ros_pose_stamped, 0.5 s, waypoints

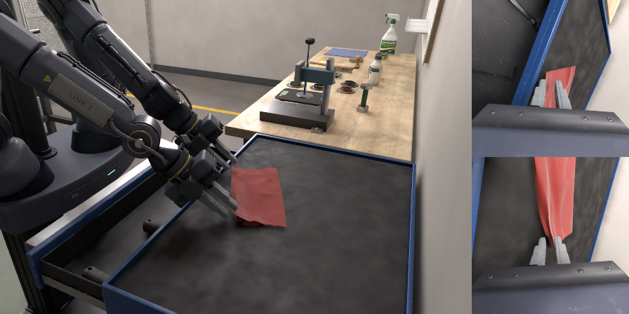R 633 -89 141, 64 30 -71, 65 30 70, 16. L 549 92 140, 64 30 -71, 64 30 71, 16. Camera 894 -634 572, -36 81 -46, 91 42 1
right_pose: {position: {x: 0.6328, y: -0.0887, z: 0.1409}, orientation: {x: 0.498, y: 0.779, z: 0.321, w: 0.205}}
right_gripper: {position: 0.0160}
left_pose: {position: {x: 0.5488, y: 0.0918, z: 0.1405}, orientation: {x: 0.498, y: 0.779, z: 0.322, w: 0.204}}
left_gripper: {position: 0.0164}

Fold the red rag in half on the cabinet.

right_pose: {position: {x: 0.6303, y: -0.0918, z: 0.1612}, orientation: {x: 0.519, y: 0.818, z: 0.209, w: 0.130}}
right_gripper: {position: 0.0071}
left_pose: {position: {x: 0.5447, y: 0.0913, z: 0.1595}, orientation: {x: 0.520, y: 0.818, z: 0.209, w: 0.129}}
left_gripper: {position: 0.0094}
